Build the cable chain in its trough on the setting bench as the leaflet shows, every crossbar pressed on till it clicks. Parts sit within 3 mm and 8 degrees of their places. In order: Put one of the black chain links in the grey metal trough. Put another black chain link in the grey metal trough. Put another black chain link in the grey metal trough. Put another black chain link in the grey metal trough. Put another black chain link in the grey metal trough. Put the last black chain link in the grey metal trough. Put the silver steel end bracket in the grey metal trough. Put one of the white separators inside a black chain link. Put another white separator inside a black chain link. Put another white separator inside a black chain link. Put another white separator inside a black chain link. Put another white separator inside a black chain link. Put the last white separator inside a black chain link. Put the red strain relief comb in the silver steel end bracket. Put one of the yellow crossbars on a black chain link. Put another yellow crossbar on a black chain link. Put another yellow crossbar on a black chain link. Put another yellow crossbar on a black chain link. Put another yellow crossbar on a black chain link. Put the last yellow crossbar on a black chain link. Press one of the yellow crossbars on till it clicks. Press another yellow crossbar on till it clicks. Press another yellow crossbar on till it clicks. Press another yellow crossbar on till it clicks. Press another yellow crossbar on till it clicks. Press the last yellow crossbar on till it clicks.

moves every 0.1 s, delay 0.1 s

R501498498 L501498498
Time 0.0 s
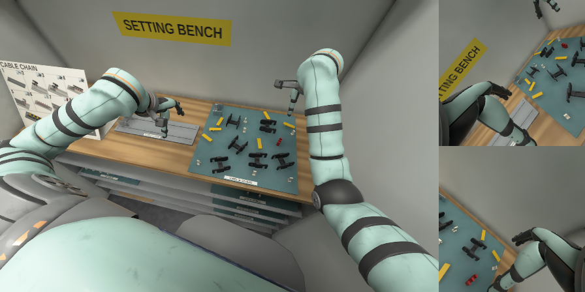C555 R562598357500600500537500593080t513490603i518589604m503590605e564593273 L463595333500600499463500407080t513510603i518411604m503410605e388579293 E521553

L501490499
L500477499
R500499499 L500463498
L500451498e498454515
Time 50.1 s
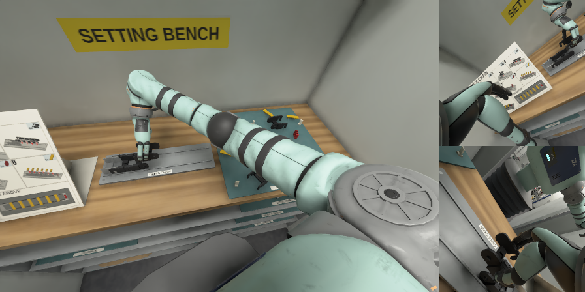C551 R443616329476597495518499402051t513508605i517571605m503572605e507574316 L391570247500600499549499413080t513510603i518411604m503410605e383547159 E471547

hold
R501499498501500500500
hold
R501499499
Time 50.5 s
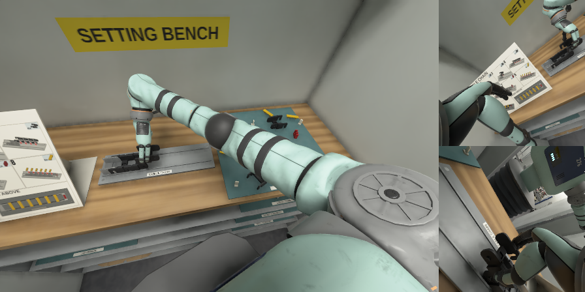C551 R442618329475597495520500402051t513508605i517571605m503572605e506575315 L391570247500600499549499413080t513510603i518411604m503410605e383547158 E471547

R501501499
R502503499501500500500
R502504499
R502503499500500500500
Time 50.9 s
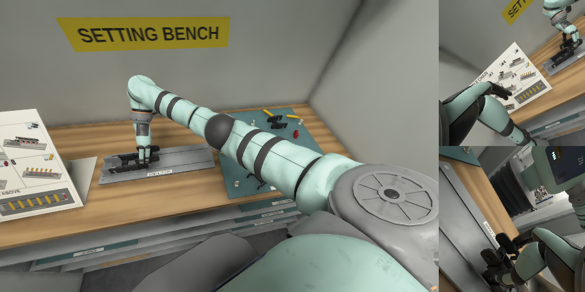C551 R442619329475597496520501402051t513508605i517571605m503572605e506575315 L391570247500600499549499413080t513510603i518411604m503410605e383547159 E471547

R501503499
R501503499
R502503499
R502503499
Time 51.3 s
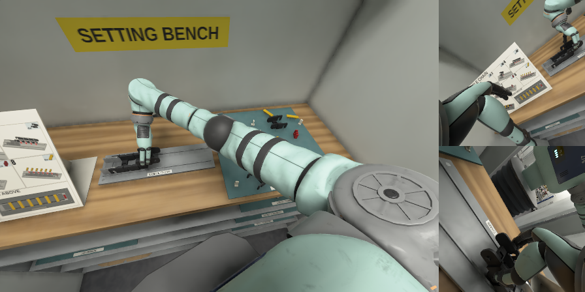C551 R442621329475597496520501402051t513508605i517571605m503572605e506576314 L391570247500600499549499413080t513510603i518411604m503410605e383547159 E471547

R502503499
R502503499
R502503499
R502503500
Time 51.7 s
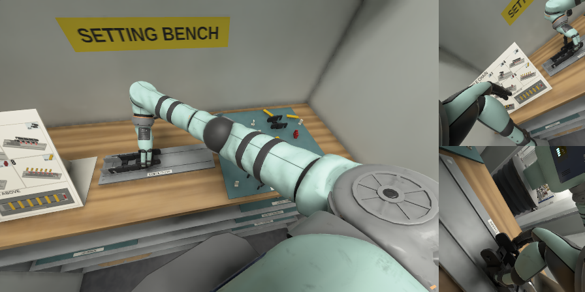C551 R442623329475597496520501402051t513508605i517571605m503572605e505576313 L391570247500600499549499413080t513510603i518411604m503410605e383547159 E471547

R502503500
R501503499
R501503499
R502503499t501529494
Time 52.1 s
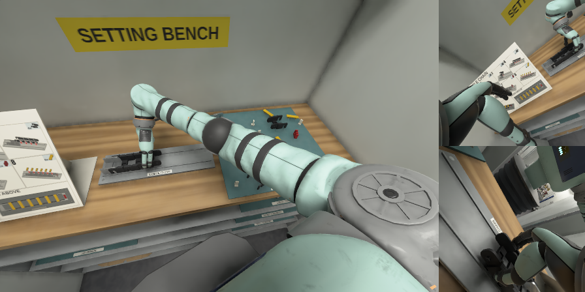C551 R442626329475597496520501402051t513508605i517571605m503572605e505576313 L391570247500600499549499413080t513510603i518411604m503410605e383547159 E471547

R502503499
R502502499
hold
hold
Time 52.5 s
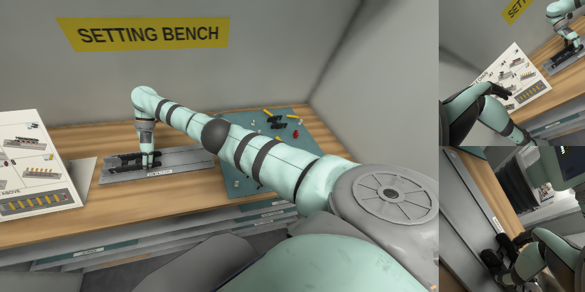C551 R442627329475597496520501402051t512508604i517571605m503572605e504576312 L391570247500600499549499413080t513510603i518411604m503410605e382547159 E471547

Rt501524496i500484498m501492499
R502500499t500509500i500494500m500497500
R502499499t500499500i500501500m500501500
Rt500499500
R501498499t500499500i500502500m500502500
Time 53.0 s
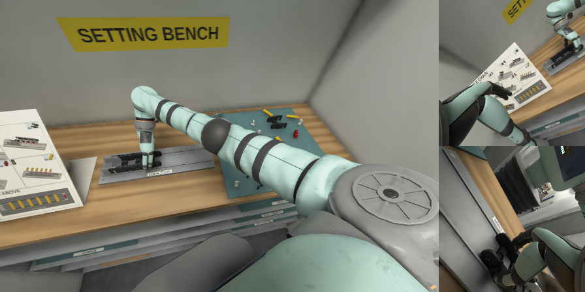C551 R442627329475597496520501402054t512506604i517572605m503573605e504576312 L391570248500600499549499413080t513510603i518411604m503410605e383547159 E471547

R501495499t500499500i500502500m500502500
R502485499t500495500i500505500m500505500
R503473500500502500500t500490499i500510500m500510500
R509463506500511499500t500493500i500507500m500507500
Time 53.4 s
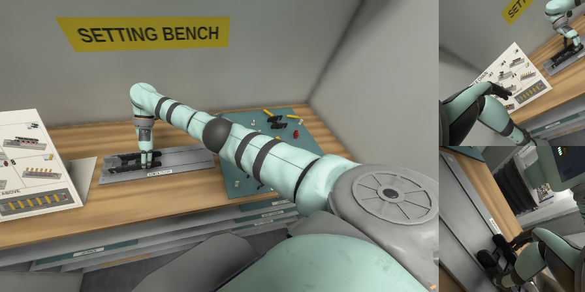C551 R442623329475597496519501402061t512502605i517576605m503577605e505576313 L391570247500600499549499413080t513510603i518411604m503410605e383547159 E471547

R519461514500520499500i500502500m500502500
R535475526499526498500t501500500 L502498500
R547491537499530498500
R551498542498534498500t500501500
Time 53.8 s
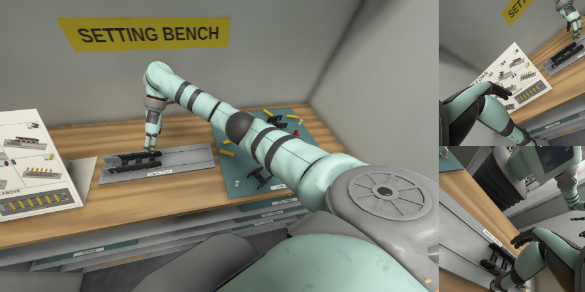C551 R456610341479597506480501402071t513497604i517581605m503581605e526580323 L391570248500600499549499413080t513510603i518411604m503410605e383547159 E471547

R551499542498536497500
R552499537498537497500
R554499531498538498500
R556499521498538498500e557513492
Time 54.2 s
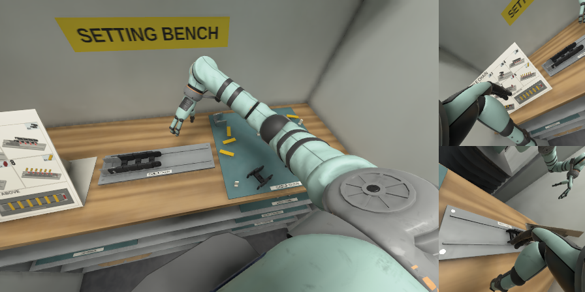C552 R479610357488598513430500429070t513498604i517581605m503581605e552585325 L391570247500600499549499413080t513510603i518411604m503410605e382547158 E471547

R558499512497538498500e558513485
R558499504497537499500e560509480
R558499498497537499500e561506475
R557499492496537499500e559503470
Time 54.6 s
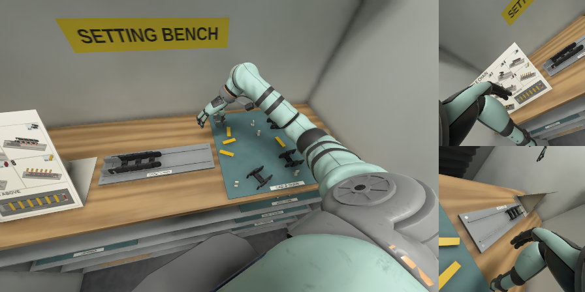C551 R504611360498599513402500480070t513498604i517581605m503581605e579589316 L391570248500600499549499413080t513510603i518411604m503410605e382547158 E471547

R556499487496537500500e557499465
R556499483496538501500e555495460
R557499480496538501500e551493455
R559499479497537501500e545492450
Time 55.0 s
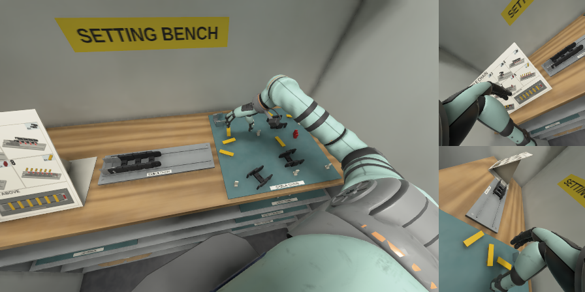C551 R530610353502600507407499538070t512498604i517581605m503581605e604588298 L391570248500600499549499413080t513510603i518411604m503410605e382547159 E471547

R560500477497537501500e539493445
R562500476497536501500e531495442
R562500477497534501500e524498441
R559500478497530501500e516501444
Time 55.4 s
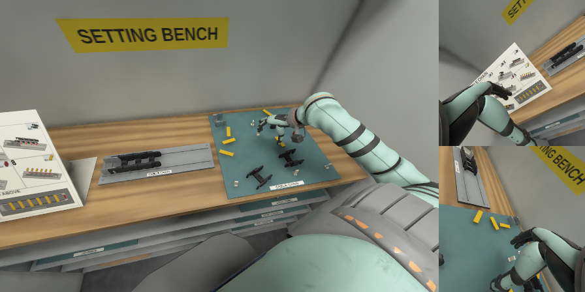C551 R553610345502600503436499577070t512498604i517581605m503581605e615586279 L391570248500600499549499413080t513510603i518411604m503410605e382547159 E471547

R554501479498525501500
R541505485499519501500
R527508490499513500500
R514506495
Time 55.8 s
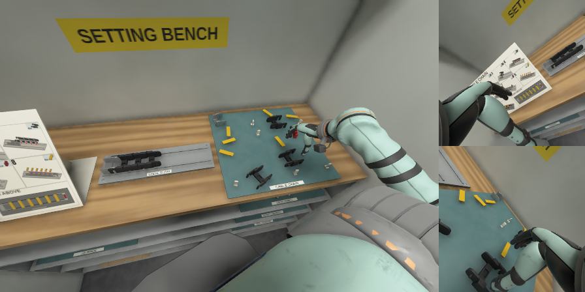C551 R574612337499600501466499594070t512498604i517581605m503581605e620587256 L391570248500600499549499413080t513510603i518411604m503410605e382547159 E471547

R504502499499502499500
hold
hold
hold
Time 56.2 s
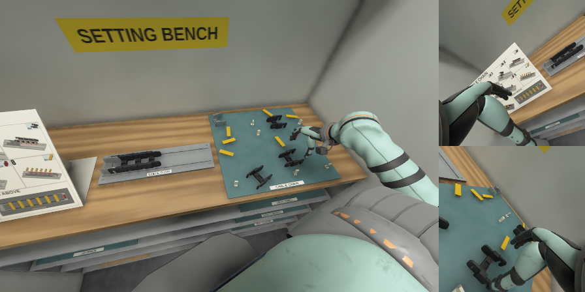C551 R576613336500600500469500595070t512498604i517581605m503581605e620588253 L391570248500600499549499413080t513510603i518411604m503410605e382547159 E471547

hold
R500509499
R500520500
R501522500
R501521500e490516493
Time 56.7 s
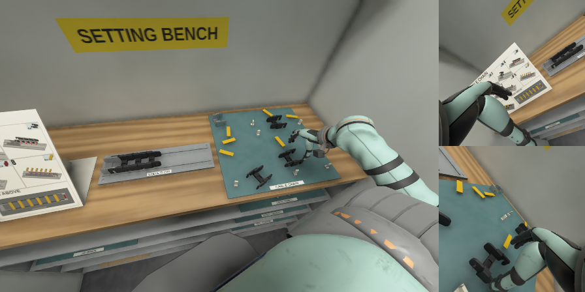C551 R576617336500600500469500595070t512498604i517581605m503581605e618590252 L391570248500600499549499413080t513510603i518411604m503410605e382547159 E471547

R500518500e490514494
R500514500e493510495
R500509499
R500505499
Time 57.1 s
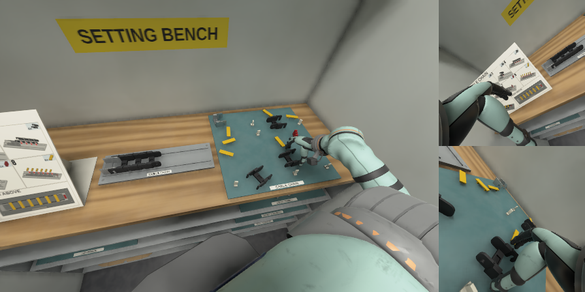C551 R576627336500600500469500595070t512498604i517581605m503581605e614597249 L391570248500600499549499413080t513510603i518411604m503410605e382547159 E471547

hold
R500500500
hold
hold
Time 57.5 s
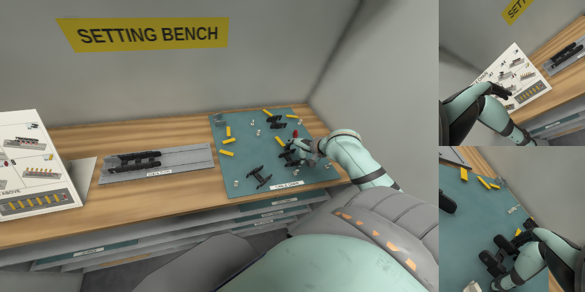C551 R576628336500600500469500595070t512498604i517581605m503581605e614597249 L391570248500600499549499413080t513510603i518411604m503410605e382547159 E471547

Rt500503500i500498500m500498500
Rt500509500i500492500m500492500
Rt500513500i500488500m500488500
Rt500512500i501489500m500488500
Rt500504500i500499500m500499500
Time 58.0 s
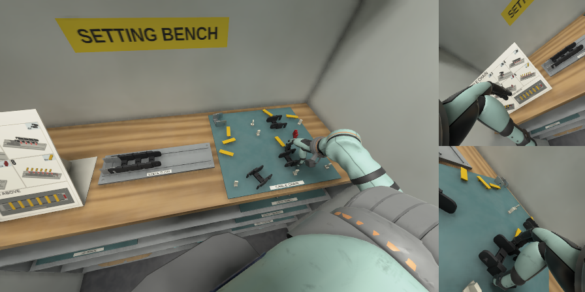C551 R576628336500600500469500595053t513506604i517572605m503572606e614597249 L391570248500600499549499413080t513510603i518411604m503410605e382547159 E471547

Rt501517499i500492500m500497499
Rt502530495i499484498m500493498
Rt502534492i500479497m500489498
R501497500i500478497
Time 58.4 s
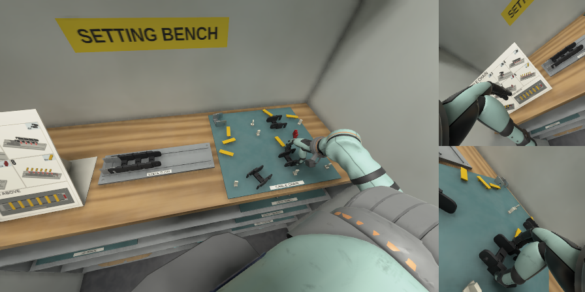C551 R576628336500600500469500595051t513509605i517572605m503573605e614597249 L391570248500600499549499413080t513510603i518411604m503410605e382547159 E471547

R501486500t502534491i500476496m501486497
R500473499500498500500
R496459499500491501500t503534491
R489452499500482501500e518469519
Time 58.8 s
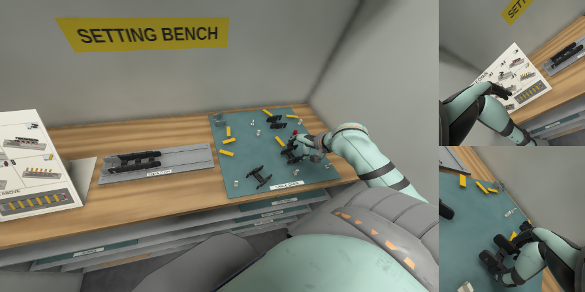C551 R576620336500600500466500594050t512509605i518572605m504572605e616593250 L391570248500600499549499413080t513510603i518411604m503410605e382547159 E471547

R468465499500473500500e510478530
R447483499500467500500t503533492i499477496e501488542
R440493498500464500500e495492548
R440497498499462500500t503532493i499478497m500487498e490496551
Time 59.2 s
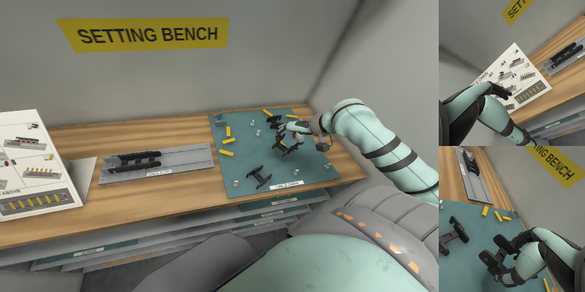C551 R556607335501600501425500566050t513509605i518571605m504572605e620582269 L391570248500600499549499413080t513510603i518411604m503410605e382547159 E471547

R443498498499462501500t503531493i499479497m500488498
R446498497500462501500t503530493
R448498497500462501500i499480497e472500553
R448498497500462501500e464506552
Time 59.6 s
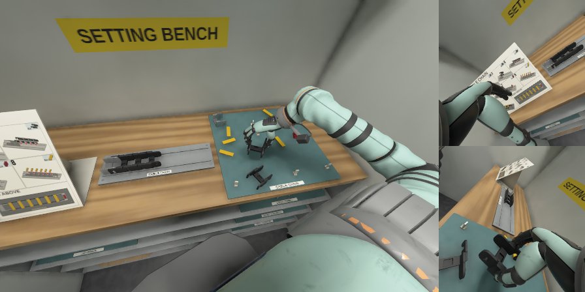C551 R531608334501600500401501514050t513508605i518572605m504572605e611581293 L391570248500600499549499413080t513510603i518411604m503410605e382547159 E471547

R449498498500462501500e456508550
R449498498500462501500e450508547
R449498497500462501500e444506543
R449497497500462501500e439503538
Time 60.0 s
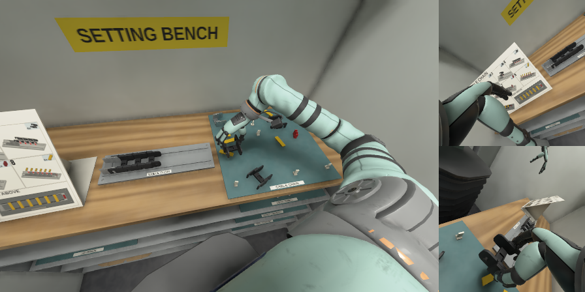C551 R512608334501600500407501464050t513508605i518572605m504572605e596583309 L391570248500600499549499413080t513510603i518411604m503410605e382547159 E471547

R449497497500462501500e434500533
R448498496500463501500
R447498496500463501500
R445497497501463501500
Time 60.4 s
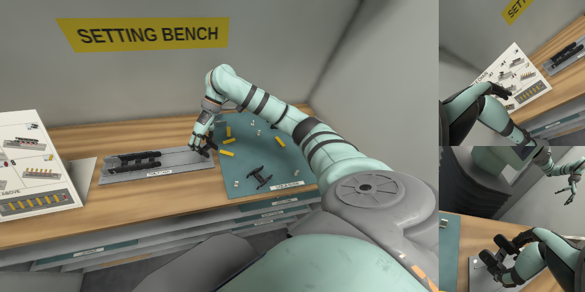C551 R489608333501600500443500418050t513508605i518572605m504572605e567583324 L391570248500600499549499413080t513510603i518411604m503410605e382547159 E471547

R442498497501464500500
R441499496501465500500
R446506497501468501500
R456514497501474501500
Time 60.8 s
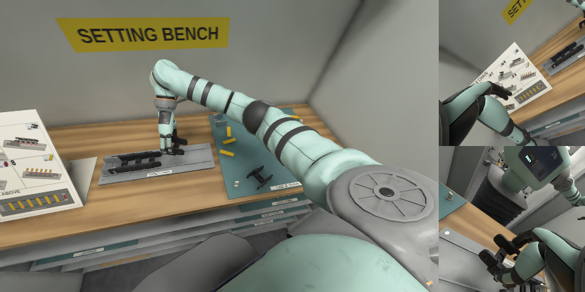C551 R460609332501600499501499400050t513508605i518572605m504572605e522571325 L391570247500600499549499413080t513510603i518411604m503410605e383547158 E471547

R477519497501483501500
R496520498502490501500
R503513500
hold
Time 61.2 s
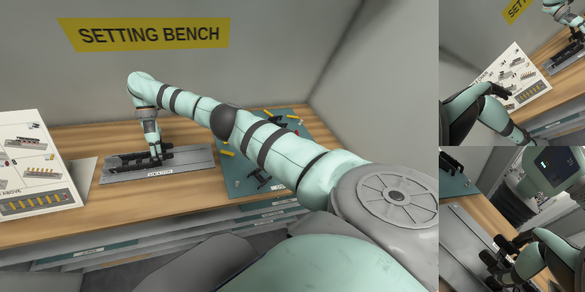C551 R454617331500600500520500402050t513508605i518572605m504572605e509571319 L391570248500600499549499413080t513510603i518411604m503410605e383547159 E471547

hold
R501499499500500500500
hold
hold
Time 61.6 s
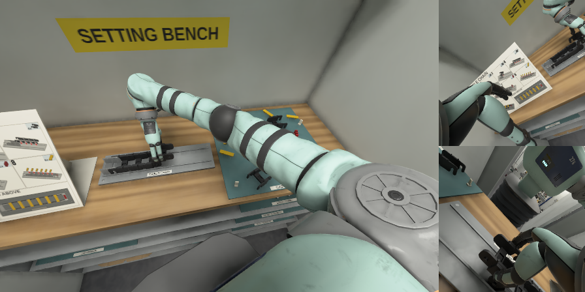C551 R454618331500600500520500402050t513508605i518572605m504572605e509571318 L391570248500600499549499413080t513510603i518411604m503410605e383547159 E471547

hold
hold
R503498500
hold
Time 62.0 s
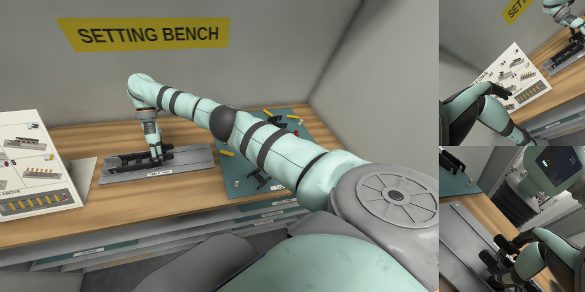C551 R454617331500600500520500402050t513508605i518572605m504572605e509571318 L391570248500600499549499413080t513510603i518411604m503410605e383547159 E471547

hold
hold
R502499499
R501502499t501530493
R500503500
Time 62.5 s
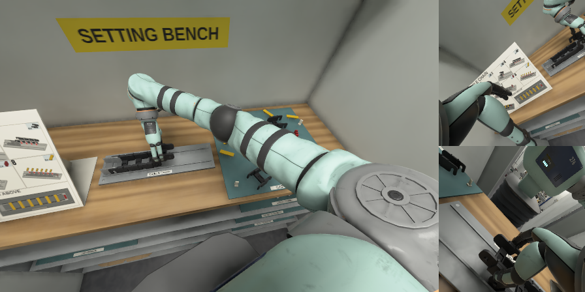C551 R454618332500600500520500402050t513508605i518572605m504572605e509571318 L391570248500600499549499413080t513510603i518411604m503410605e383547159 E471547

R500503499501499500500
R501504499
R502504499500500500500
R502504499
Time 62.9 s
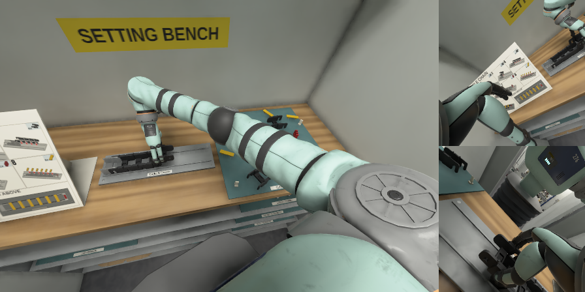C551 R454621332500600501520501402051t513508605i518571605m504572605e508572317 L391570248500600499549499413080t513510603i518411604m503410605e383547159 E471547

R502504500
R502504499
R502504499
R501503499
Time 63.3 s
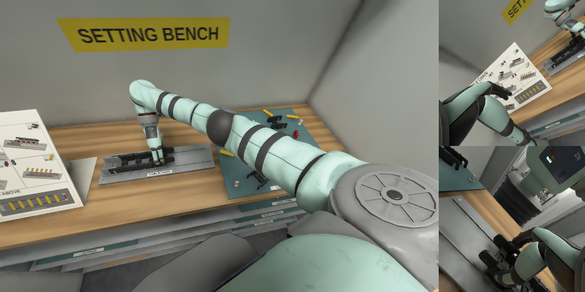C551 R454623332501600501520501402051t513508605i518571605m504572605e507573316 L391570248500600499549499413080t513510603i518411604m503410605e383547159 E471547

R501503499
R502504499
R502504499
R502503499
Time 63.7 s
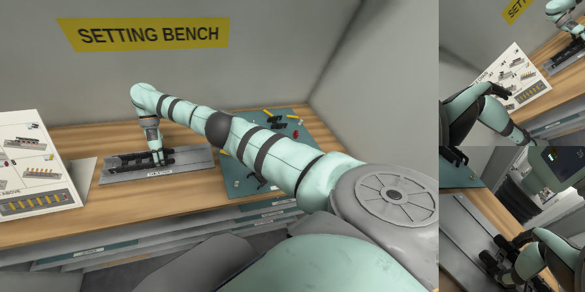C551 R454625332501600501520501402051t513508605i518571605m504572605e506573316 L391570248500600499549499413080t513510603i518411604m503410605e383547159 E471547

R502503500
R502503499
R502501499
hold
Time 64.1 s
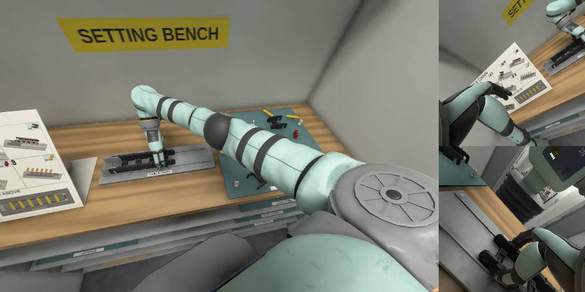C551 R453627332500600501520501402051t513508604i518571605m504572605e505574315 L391570248500600499549499413080t513510603i518411604m503410605e382547159 E471547

Rm500490499
hold
Rt501522497i500486499m500492500
Rt500506500i500496500m500498500
R502500499t500499500i500501500m500501500
R502499499t500499500i500501500
Rt500499500i500502500m500502500
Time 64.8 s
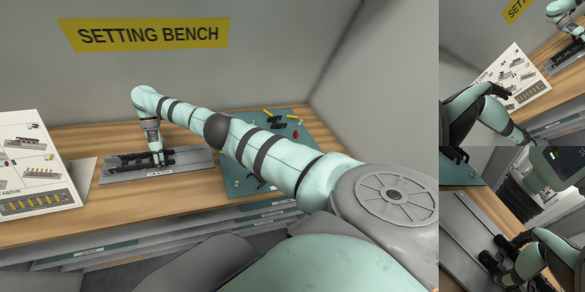C551 R453627332500600501520501402054t513506605i518572605m504573605e505574315 L391570248500600499549499413080t513510603i518411604m503410605e382547159 E471547

R502498500t500498500i500502500m500502500
R502494499t500493500i500506500m500506500
R502483499t500491500i500509500m500509500
R503472501500503500500t500494500i500506500m500506500
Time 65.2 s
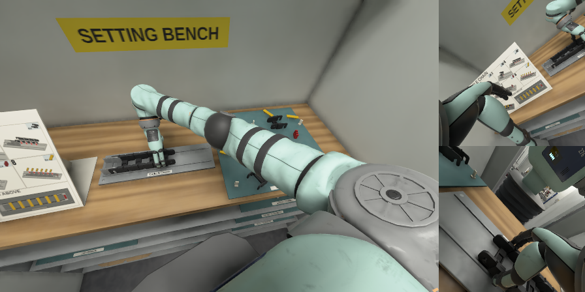C551 R454624332500600501520501402067t513499605i518579605m504579605e507573316 L391570248500600499549499413080t513510603i518411604m503410605e383547159 E471547

R510464507500513500500i500502500m500502500
R520463516500523500500i500499500
R535477529499530500500t500501500
R546492540499535501500
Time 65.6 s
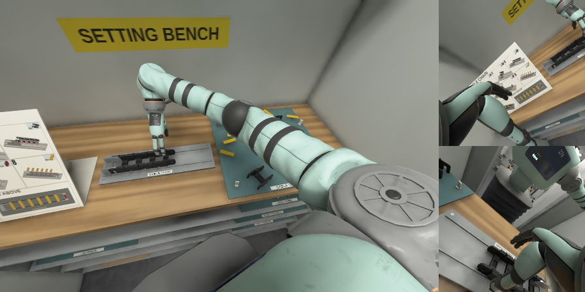C551 R462611339501600502489502401071t513497605i518581605m504581605e523571326 L391570248500600499549499413080t513510603i518411604m503410605e383547159 E471547

R548498543499537501500
R546499540499538500500
R544499538500538500500
R542499536500538500500
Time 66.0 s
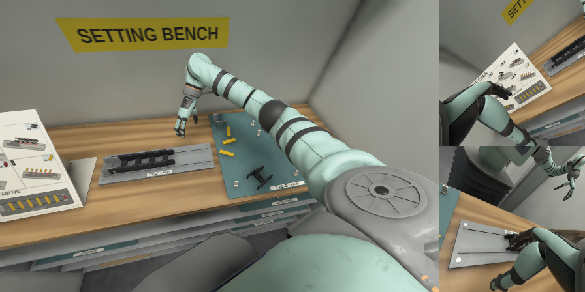C551 R482611357501600500436501423070t513498605i518580605m504581605e547575329 L391570247500600499549499413080t513510603i518411604m503410605e382547158 E471547

R542499533500538500500
R543499530501537501500
R545499527501537501500
R546498524500537500500
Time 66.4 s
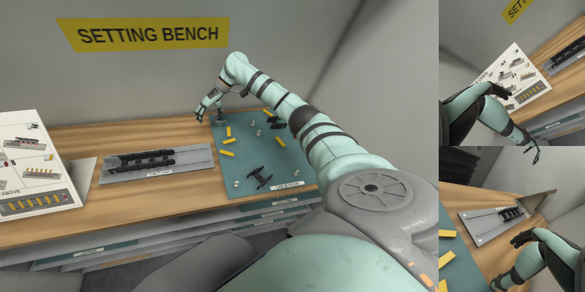C551 R498611370500600500406501465070t513498605i518580605m504581605e564576328 L391570247500600499549499413080t513510603i518411604m503410605e382547158 E471547

R547498521500538500500
R548499518500538500500e543500481
R551499514500537500500
R552499511501537500500
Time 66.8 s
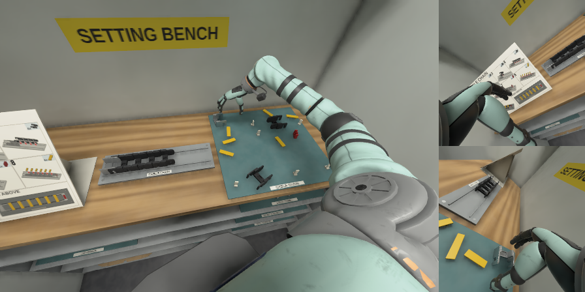C551 R519610379500600499403501523070t513498605i518580605m504581605e584576321 L391570247500600499549499413080t513510603i518411604m503410605e382547158 E471547

R554499509501537500500
R557499506500537500500
R560498505500537500500
R562498505500536500500
